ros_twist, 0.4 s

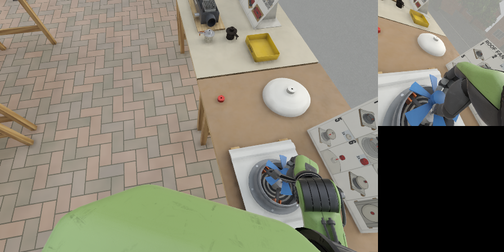R 332 -264 154, 0 0 -100, 92 -39 0, 26, tips 15 25 124, 23 66 125, 6 66 125, -10 43 56. Base. Camera 111 16 767, 44 12 -89, 26 -96 0

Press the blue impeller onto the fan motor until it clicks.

twist: {linear: {x: -0.028, y: -0.022, z: -0.024}, angular: {x: 0.00, y: 0.00, z: -0.02}}
gripper: {position: 0.011}
thumb: {thumb_x: 0.000, thumb_y: 0.000, thumb_z: 0.000}
index: {index_x: 0.000, index_y: 0.000, index_z: 0.000}
middle: {middle_x: 0.000, middle_y: 0.000, middle_z: 0.000}
ring: {ring_x: 0.000, ring_y: 0.000, ring_z: 0.000}
cmd_vel: {linear: {x: 0.000, y: 0.000}, angular: {z: 0.000}}
